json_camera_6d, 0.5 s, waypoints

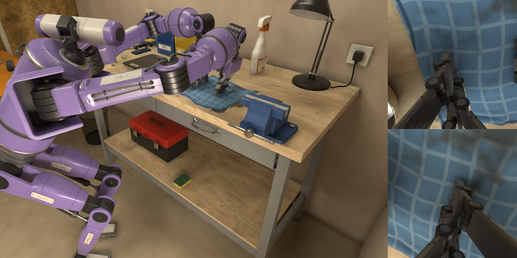R 112 -166 1128, -16 74 65, 72 54 -44, 0. L 40 -218 1183, 0 83 55, 74 37 -56, 0. Camera 1397, 0 -84 -55
{"right": {"position": [0.112, -0.166, 1.128], "rotation": [0.674, -0.404, 0.618, 0.722, 0.537, -0.436], "gripper": 0.000}, "left": {"position": [0.040, -0.218, 1.183], "rotation": [0.672, -0.408, 0.618, 0.741, 0.372, -0.560], "gripper": 0.000}}

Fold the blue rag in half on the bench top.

{"right": {"position": [0.112, -0.163, 1.130], "rotation": [0.686, -0.396, 0.611, 0.712, 0.541, -0.448], "gripper": 0.000}, "left": {"position": [0.040, -0.206, 1.190], "rotation": [0.674, -0.407, 0.617, 0.739, 0.371, -0.562], "gripper": 0.000}}
